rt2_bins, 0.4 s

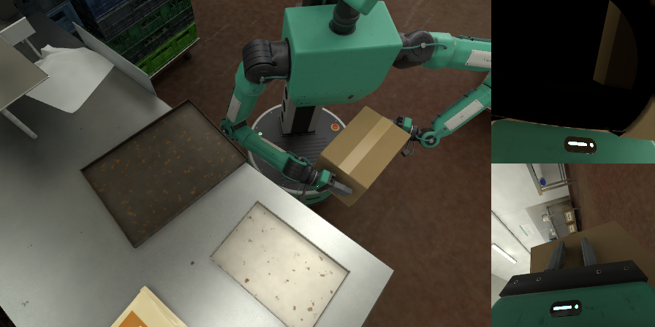R 432 37 651, 44 87 -22, -16 -16 -97, 30. L 150 219 667, -46 -89 0, -1 0 100, 30. Camera 807 -353 1710, -45 3 -89, 9 100 -1

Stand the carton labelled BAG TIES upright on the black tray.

0 126 133 128 128 127 130 185 125 132 128 128 128 130 186
